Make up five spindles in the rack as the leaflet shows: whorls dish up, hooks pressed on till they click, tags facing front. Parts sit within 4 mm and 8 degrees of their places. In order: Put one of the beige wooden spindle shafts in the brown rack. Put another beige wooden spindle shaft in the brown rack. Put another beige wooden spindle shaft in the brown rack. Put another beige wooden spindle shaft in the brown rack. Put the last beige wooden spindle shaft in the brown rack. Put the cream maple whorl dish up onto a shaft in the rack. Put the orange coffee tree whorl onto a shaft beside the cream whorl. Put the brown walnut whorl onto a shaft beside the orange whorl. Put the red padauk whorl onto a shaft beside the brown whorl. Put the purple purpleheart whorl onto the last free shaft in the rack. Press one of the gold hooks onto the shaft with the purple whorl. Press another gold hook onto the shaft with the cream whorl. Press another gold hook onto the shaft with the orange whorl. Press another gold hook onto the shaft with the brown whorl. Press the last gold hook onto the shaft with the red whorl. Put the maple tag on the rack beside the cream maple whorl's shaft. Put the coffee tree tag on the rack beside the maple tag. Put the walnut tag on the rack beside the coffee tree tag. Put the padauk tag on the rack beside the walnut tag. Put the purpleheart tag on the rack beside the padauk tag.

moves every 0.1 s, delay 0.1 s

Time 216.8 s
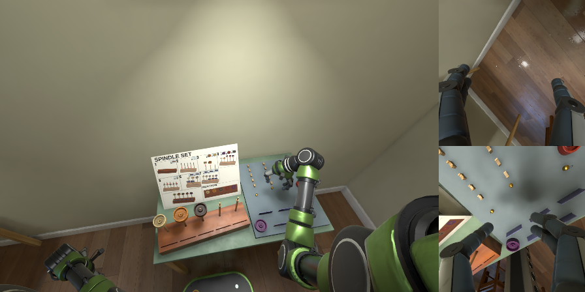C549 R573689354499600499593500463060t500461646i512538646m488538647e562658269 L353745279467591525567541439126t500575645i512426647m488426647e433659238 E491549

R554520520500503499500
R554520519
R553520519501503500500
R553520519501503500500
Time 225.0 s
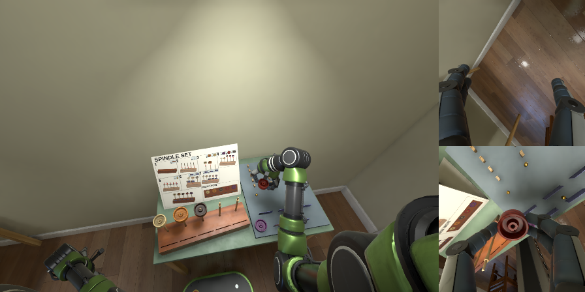C549 R549674345500600501590500456041t500471645i512529646m488529646e556659261 L353745279467591525567541439126t500575645i512426647m488426647e433659238 E491549

R454480472500496500500
R453483472500496501500
R453487471500497501500
R452492471
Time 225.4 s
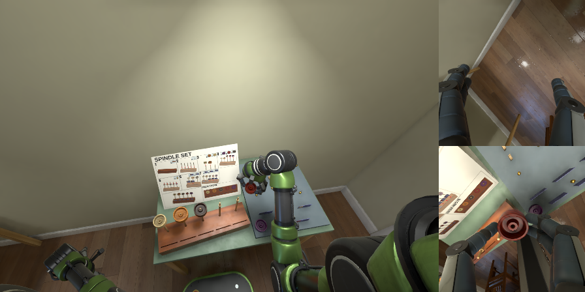C549 R533668336501600501592500460041t500471645i512529646m488529646e554660257 L353745279467591525567541439126t500575645i512426647m488426647e433659238 E491549

R452496471500498501500
R452501471
R452505472
R455507475
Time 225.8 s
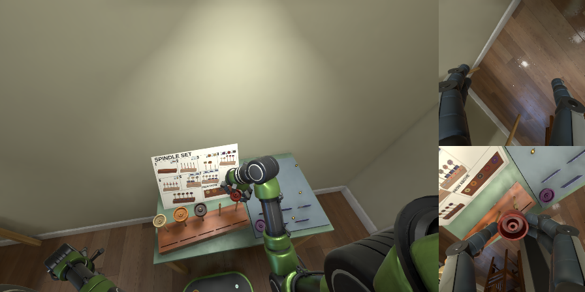C549 R516666327500600501593500462041t500471645i512529646m488529646e554660253 L353745279467591525567541439126t500575645i512426647m488426647e433659238 E491549

R460506479
R470504484
R480502489
R490501494
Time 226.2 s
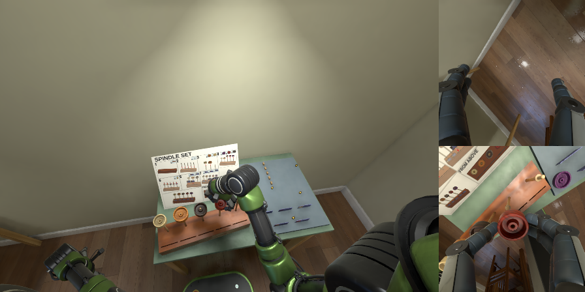C549 R502668319500600500593500463041t500471645i512529646m488529646e554660250 L353745279467591525567541439126t500575645i512426647m488426647e433659239 E491549

hold
hold
hold
hold
R501500499500499500500
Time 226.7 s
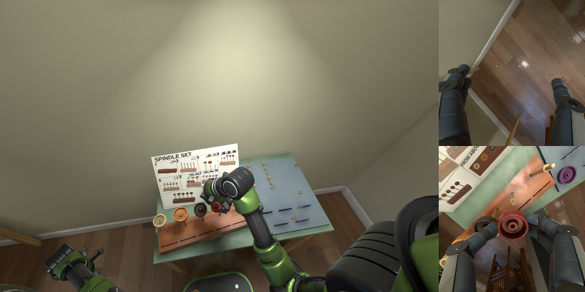C549 R499668318500600500593500463041t500471645i512529646m488529646e554660250 L353745279467591525567541439126t500575645i512426647m488426647e433659238 E491549

R502500500
R503500502
R505501505
R507502509
